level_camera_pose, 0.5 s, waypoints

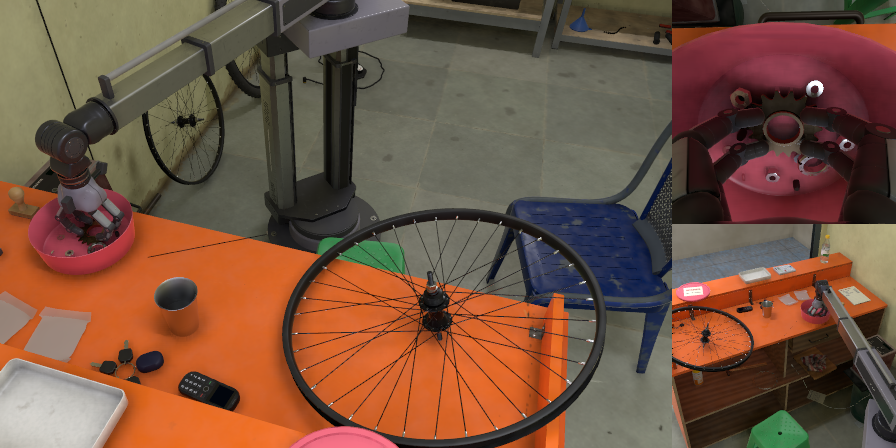R -519 949 931, 0 100 0, 96 0 -28, 32, tips 19 -25 130, 18 23 130, -18 23 130, -18 -24 131. Camera 957, 1 70 71, 100 -1 0
R370737483500600500596500472032t500500500i500500500m500500500r500500500

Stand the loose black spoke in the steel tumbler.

R370729483500600500596500472033i500501500
